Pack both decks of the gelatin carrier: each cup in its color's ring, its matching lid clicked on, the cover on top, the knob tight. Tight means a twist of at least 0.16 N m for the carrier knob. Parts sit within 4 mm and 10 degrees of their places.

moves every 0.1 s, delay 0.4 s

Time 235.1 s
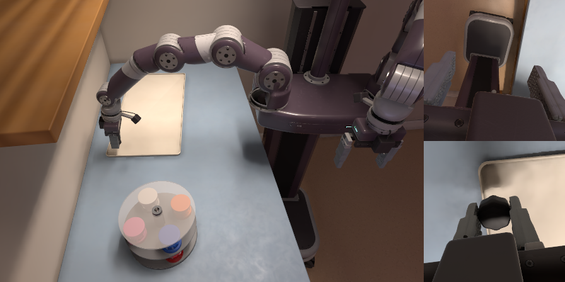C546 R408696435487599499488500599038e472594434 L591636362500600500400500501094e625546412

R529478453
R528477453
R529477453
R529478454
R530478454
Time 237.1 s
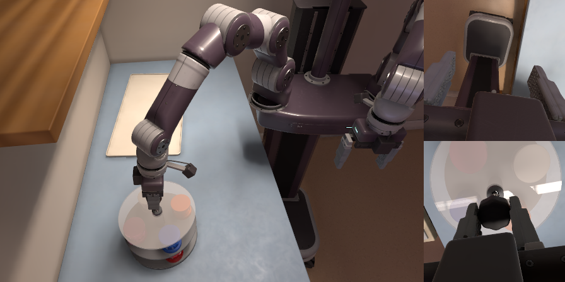C546 R460662352488599498488500599038e507565394 L590636361500600500400500501094e625546412

hold
hold
R501498502
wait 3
R501506501
R501513501
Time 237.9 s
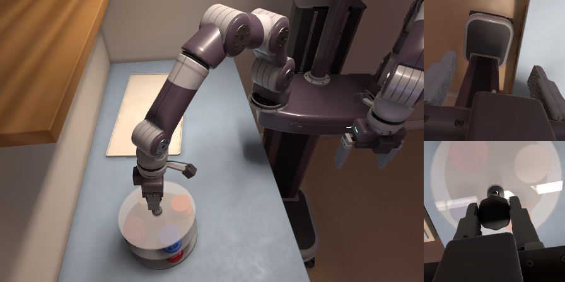C546 R460662353488599498488500599038e507564394 L590636361500600500400500501094e625546412

R501514501
R501510501
R501507501
R502505501
R501502501
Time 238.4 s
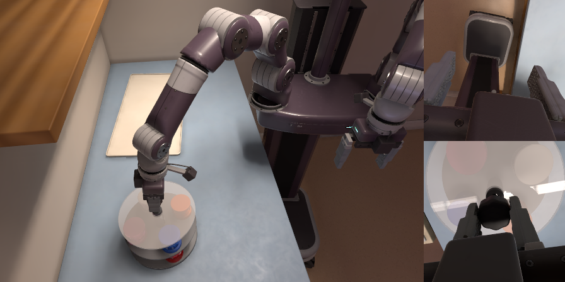C546 R460667353488599498488500599038e505567393 L590636361500600500400500501094e625546412

hold
hold
R502500502500508500500
R501500502500517500500
R501500502500520500500
